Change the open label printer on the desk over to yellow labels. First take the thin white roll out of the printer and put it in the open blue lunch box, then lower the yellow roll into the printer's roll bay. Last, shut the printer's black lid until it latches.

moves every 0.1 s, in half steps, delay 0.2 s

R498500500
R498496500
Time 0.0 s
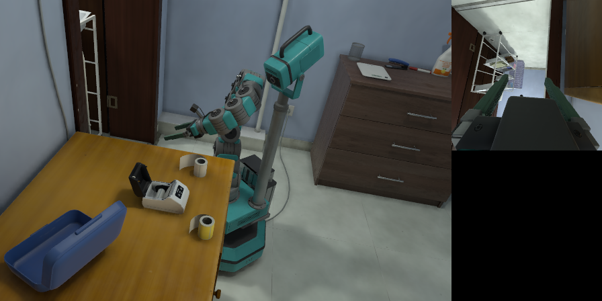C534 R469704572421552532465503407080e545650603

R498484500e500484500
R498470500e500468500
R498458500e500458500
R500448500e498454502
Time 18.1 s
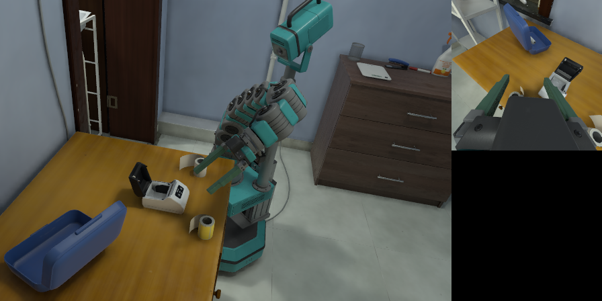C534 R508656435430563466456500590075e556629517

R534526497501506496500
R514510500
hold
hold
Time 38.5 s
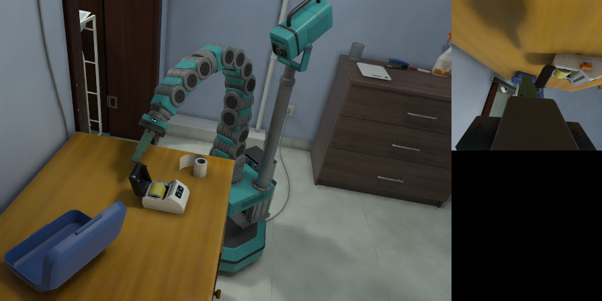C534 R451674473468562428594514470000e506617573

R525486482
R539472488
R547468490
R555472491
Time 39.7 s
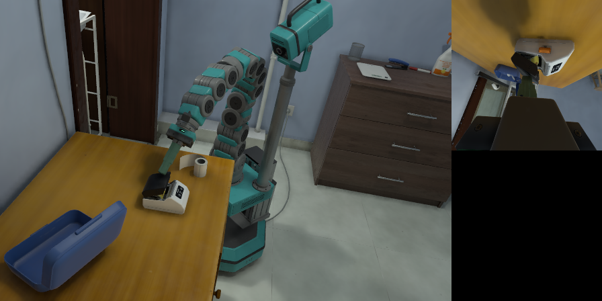C534 R476672463467562428594514469000e531617564

R508512499
R506512499
R506510499
R504508499
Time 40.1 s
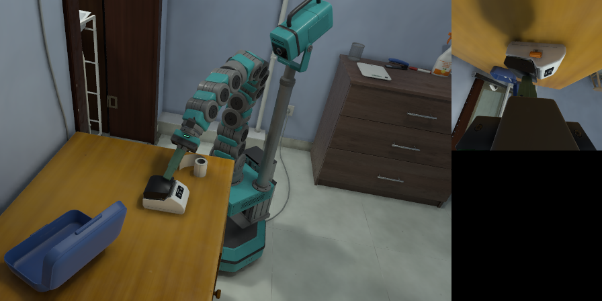C534 R479675462467562428594514469000e533618563

R502504502
R500504502
hold
hold
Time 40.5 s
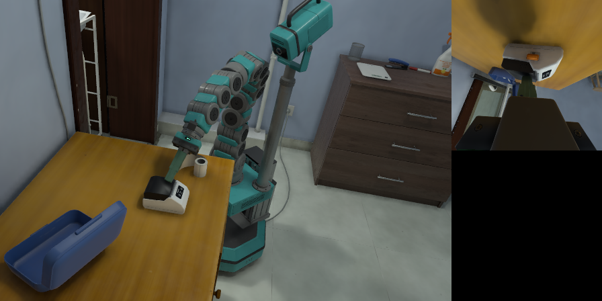C534 R480676461467561428594514469000e533618563

R500492502500500500540
R501476506500500500540
R505454519500500500540
R512440537500500500540
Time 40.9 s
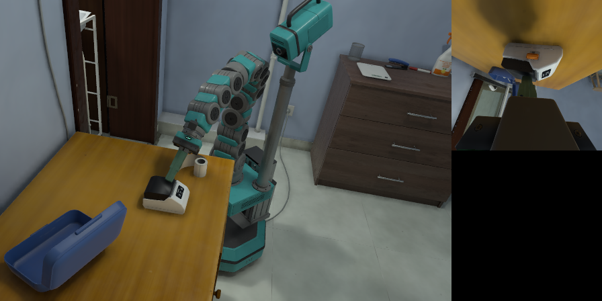C534 R480674462467561428594514469000e534618563

R518436550500500500540
R521442555500500500540e521482557
R517458546500500498540e511486547
R509472531500500498540
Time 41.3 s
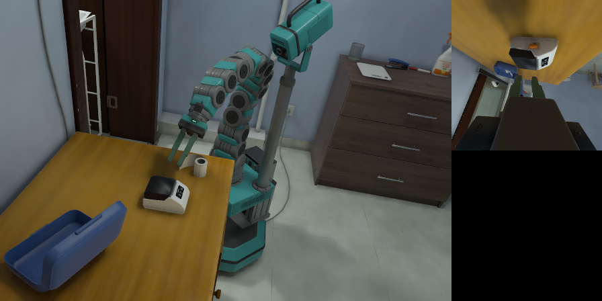C534 R484662471467561428594514469030e539614574

R504488515502500500540
R501496506502500500532
hold
hold
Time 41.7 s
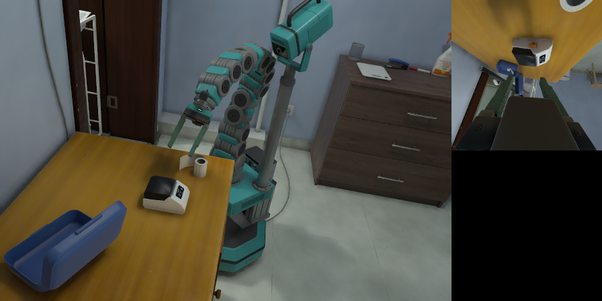C534 R486658475467562428594514469066e541613577

hold
hold
hold
hold
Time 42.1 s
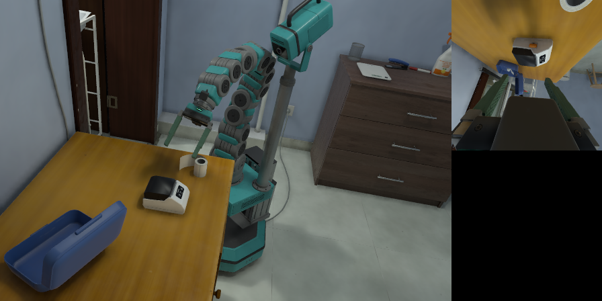C534 R486658475467562428594514469080e541613577

hold
hold
hold
hold
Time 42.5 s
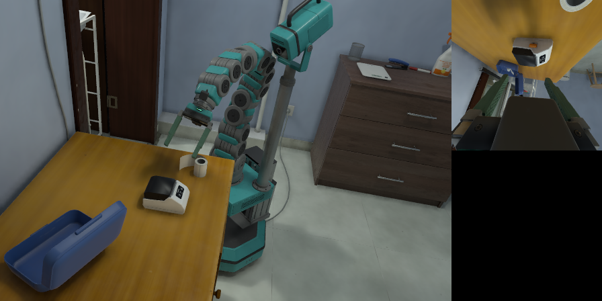C534 R486658475467562428594514469080e541613577

hold
hold
hold
hold
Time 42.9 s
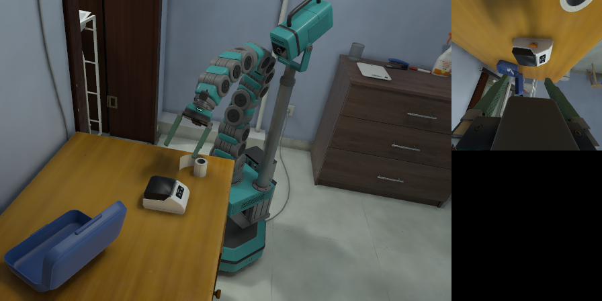C534 R486658475467562428594514469080e541613577

done
